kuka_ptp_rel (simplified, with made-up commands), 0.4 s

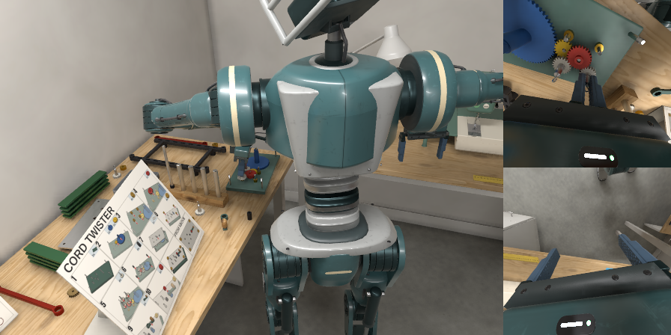R joints 68 88 -94 135 -110 72 -130, 273 -332 149, 0 0 -100, 0 100 0, 110. L joints 62 48 -93 105 58 -80 144, 400 236 57, 3 16 -99, -99 16 0, 9. Torso joints 483. Base. Camera -817 171 869, 84 2 -55, -3 -100 -7

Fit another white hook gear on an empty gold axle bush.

R: PTP_REL {A1 0.01, A2 -0.06, A3 0.01, A4 -0.06, A5 0.03, A6 0.03, A7 0.00}
L: PTP_REL {A1 0.16, A2 -0.26, A3 -0.16, A4 -0.24, A5 -0.27, A6 0.13, A7 -1.72}
L: GRIP(6.6)
